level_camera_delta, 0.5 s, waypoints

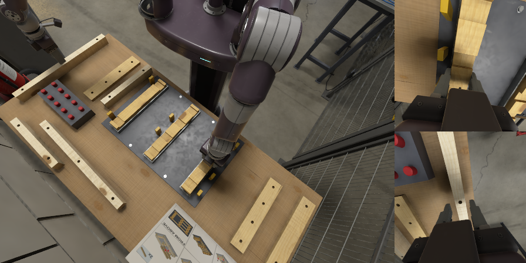R -582 690 601, 0 100 0, -77 0 64, 44. L 102 706 149, -2 100 -4, -77 1 64, 44. Base. Camera 768, 7 93 35, 100 -7 0

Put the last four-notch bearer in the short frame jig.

R500500500 L500515500503500498490 B500500500
